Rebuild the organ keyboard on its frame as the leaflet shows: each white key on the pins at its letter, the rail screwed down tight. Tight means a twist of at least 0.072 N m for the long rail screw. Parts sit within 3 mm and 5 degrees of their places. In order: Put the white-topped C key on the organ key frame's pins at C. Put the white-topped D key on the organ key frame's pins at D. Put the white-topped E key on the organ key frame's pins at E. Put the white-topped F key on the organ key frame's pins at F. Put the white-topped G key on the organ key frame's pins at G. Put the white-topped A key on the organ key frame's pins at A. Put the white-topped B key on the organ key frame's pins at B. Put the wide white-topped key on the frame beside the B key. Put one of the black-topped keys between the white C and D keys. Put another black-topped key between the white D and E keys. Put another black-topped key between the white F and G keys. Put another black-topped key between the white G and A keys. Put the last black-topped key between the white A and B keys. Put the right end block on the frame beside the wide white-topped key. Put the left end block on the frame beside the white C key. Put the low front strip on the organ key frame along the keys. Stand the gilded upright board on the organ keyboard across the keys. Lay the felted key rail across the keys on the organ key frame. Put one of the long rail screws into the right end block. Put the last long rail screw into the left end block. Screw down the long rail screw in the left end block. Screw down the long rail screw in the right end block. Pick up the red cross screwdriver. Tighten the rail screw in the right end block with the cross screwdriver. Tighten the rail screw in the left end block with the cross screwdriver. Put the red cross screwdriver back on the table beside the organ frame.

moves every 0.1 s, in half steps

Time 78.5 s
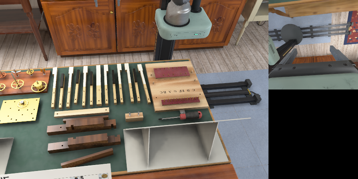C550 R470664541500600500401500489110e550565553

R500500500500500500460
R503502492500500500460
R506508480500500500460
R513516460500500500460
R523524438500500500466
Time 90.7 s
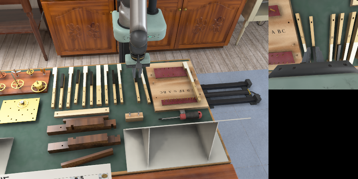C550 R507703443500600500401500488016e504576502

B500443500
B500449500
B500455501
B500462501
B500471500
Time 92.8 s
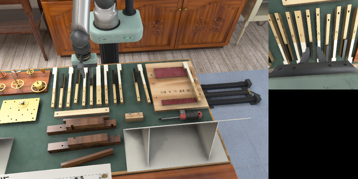C550 R447703442500600500401500488024e459575499

R401502514
R406506513
R427520508
R451536505
R475538505
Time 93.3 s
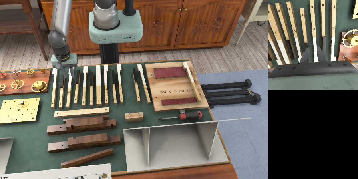C550 R425708444500600501401500488024e447579496

R492528502
R500516500
hold
hold
hold
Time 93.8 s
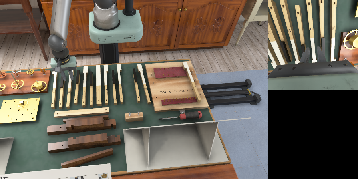C550 R424712445500600501401500488024e446581494

R501508498
R501518498
R501528498
R501534498
R501532498
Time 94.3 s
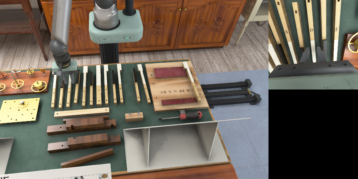C550 R424718444500600501401500488024e445584490

R498522499
R500510500
hold
hold
R500500500498500499476
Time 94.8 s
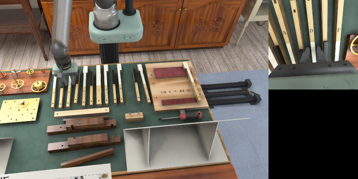C550 R424720444500600500401500488024e444586489

hold
hold
hold
R499498502
R499488502
R500472500
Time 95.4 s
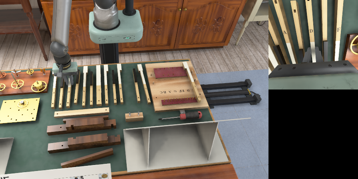C550 R424719444501600500401500488012e444585490

R501448498
R507430500
R526432501
R550446501502500501500
R575470500
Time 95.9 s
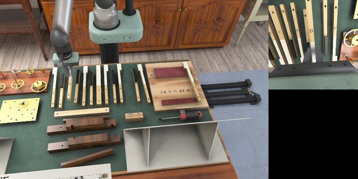C550 R430703444500600500401500488012e451576500

R594490501
R601500501
R603502502
R601502504
R603500502
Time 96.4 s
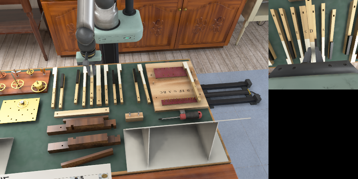C550 R457702445500600500401500488012e463573502

R603500502
R603500502
R601502501
R601502501
R601500501
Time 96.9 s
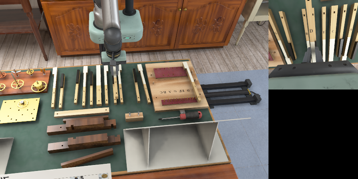C550 R486703446500600500401500488012e476574502

R603500502
R603502502
R601502504
R603500502
R601500501
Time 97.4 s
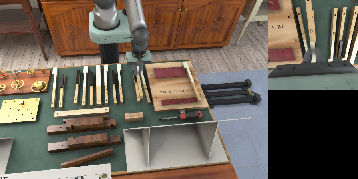C550 R515703448500600500401500488012e489577502

R601502501
R603502502
R603500502
R601500501
R601502501
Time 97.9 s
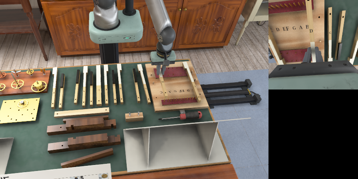C550 R543703448500600500401500488012e502583501

R601502504
R601500504
R598500502
R585506500
R567510502
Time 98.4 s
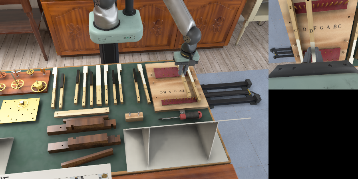C550 R570704450500600500401500488012e516593500

R538516502
R514520500
R503516499
hold
hold
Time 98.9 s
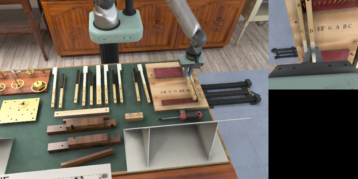C550 R575708450500600500401500488012e520597499

hold
hold
R500504500
R502508501
R502510501
R501512503
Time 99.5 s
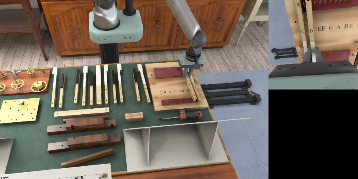C550 R575709450500600500401500488012e521597499

R501512503
R500512500
R500510500
R500510500
R500510500
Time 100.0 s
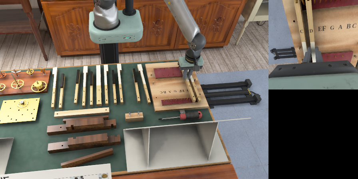C550 R575712450500600500401500488012e522599498

R500512500
hold
hold
hold
R500500500500500500515
R500500500500500500504
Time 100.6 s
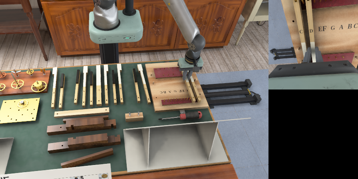C550 R575714450500600500401500488024e522599498

hold
hold
R500496500
R500486500
R497470501
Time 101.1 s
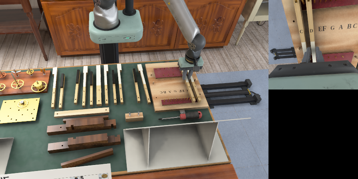C550 R575712450500600500401500488016e522599498

R490454500
R476450500500500500508
R450466499
R425484500
R410496501
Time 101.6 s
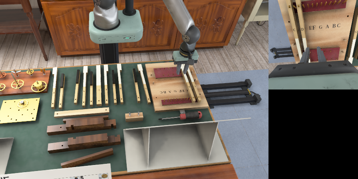C550 R565703450500600500401500488024e513589501

R402500501
R401502500
R401502500
R400500502
R400500502
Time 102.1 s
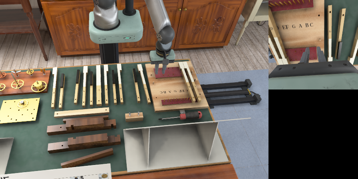C550 R537703450500600500401500488024e499581502

R401500500
R401500500
R400502502
R400502502
R399500499
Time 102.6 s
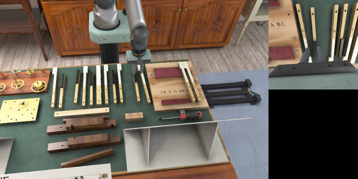C550 R509703450500600500401500488024e486575503

R401500500
R400502502
R401502500
R401500500
R410506501
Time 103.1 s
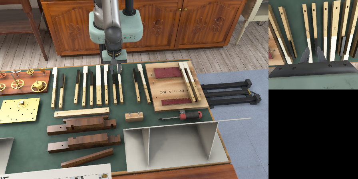C550 R481704449500600500401500488024e473573504

R431522501
R457534499
R478532500
R493524500
hold
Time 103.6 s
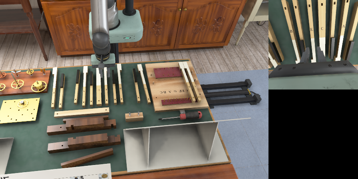C550 R470711449500600500401500488024e468576498

hold
hold
hold
R500510500
R500520500
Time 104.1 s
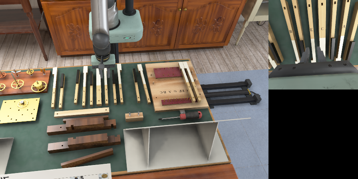C550 R470712449500600500401500488024e469576497

R502530501
R501536503
R500532500
R500524500
R500512500
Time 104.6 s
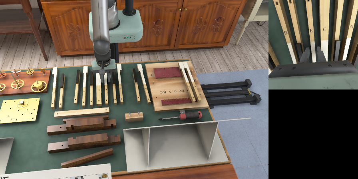C550 R470720449500600500401500488024e469581491

hold
hold
R500500500500500500476
hold
hold
